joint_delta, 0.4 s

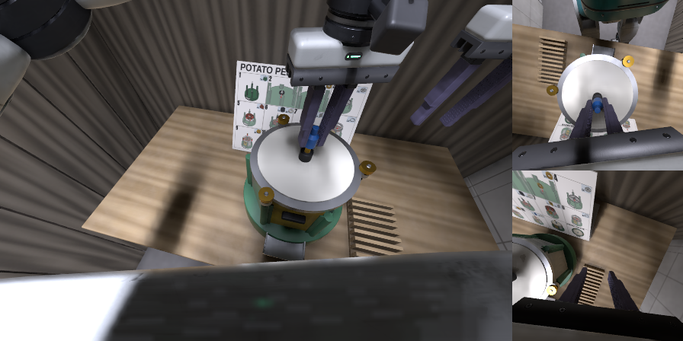R joints 105 69 -79 101 -79 113 -138, 408 -384 293, 0 0 -100, -12 -99 0, 50. L joints 112 -9 -85 75 110 -96 -93, 370 -122 285, 0 0 -100, -2 100 0, 23. Torso joints 326. Base. Head -3 56. Camera 141 -4 523, 56 -3 -83, -5 -100 0

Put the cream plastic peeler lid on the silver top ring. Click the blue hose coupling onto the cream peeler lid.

L499499493502501508500477 E500500
